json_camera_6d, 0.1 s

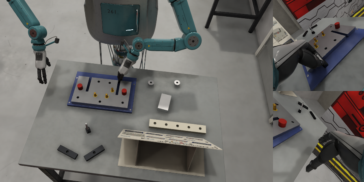R -488 -97 1307, -4 54 84, -3 84 -54, 96, tips 15 -12 123, 21 106 124, 4 106 125. L -94 -85 1383, -28 45 85, 35 -77 53, 0, tips 15 -36 124, 16 -55 126, 6 -45 63. Base. Camera 1180, 4 -54 -84
{"right": {"position": [-0.488, -0.097, 1.307], "rotation": [0.999, 0.045, 0.015, -0.029, 0.839, -0.544], "gripper": 0.096, "thumb": [0.015, -0.012, 0.123], "index": [0.021, 0.106, 0.124], "middle": [0.004, 0.106, 0.125]}, "left": {"position": [-0.094, -0.085, 1.383], "rotation": [-0.893, -0.445, -0.060, 0.350, -0.772, 0.531], "gripper": 0.000, "thumb": [0.015, -0.036, 0.124], "index": [0.016, -0.055, 0.126], "middle": [0.006, -0.045, 0.063]}, "base": [0.000, 0.000, 0.000]}

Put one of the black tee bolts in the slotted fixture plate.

{"right": {"position": [-0.487, -0.097, 1.307], "rotation": [0.999, 0.045, 0.015, -0.029, 0.839, -0.544], "gripper": 0.096, "thumb": [0.015, -0.012, 0.123], "index": [0.021, 0.106, 0.124], "middle": [0.004, 0.106, 0.125]}, "left": {"position": [-0.095, -0.081, 1.380], "rotation": [-0.893, -0.445, -0.060, 0.350, -0.772, 0.531], "gripper": 0.000, "thumb": [0.017, -0.045, 0.121], "index": [0.017, -0.047, 0.123], "middle": [0.006, -0.045, 0.063]}, "base": [0.000, 0.000, 0.000]}
